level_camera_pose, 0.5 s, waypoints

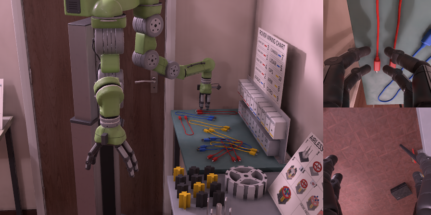R -153 653 1142, 0 100 0, 96 0 -29, 126, tips 18 -74 147, 18 74 147, -18 74 147, -18 -74 147. L 260 882 2271, -3 100 0, 1 0 -100, 21, tips 18 19 146, 18 -18 147, -18 -18 147, -18 18 147. Base. Camera 918, 0 37 93, 100 -1 0
R462663536500600500596500471126t500500500i500500500m500500500r500500500 L565721818497600500501500400021t500500500i500500500m500500500r500500500 B500500500

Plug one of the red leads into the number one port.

L565727817499600500501500400021r500501500
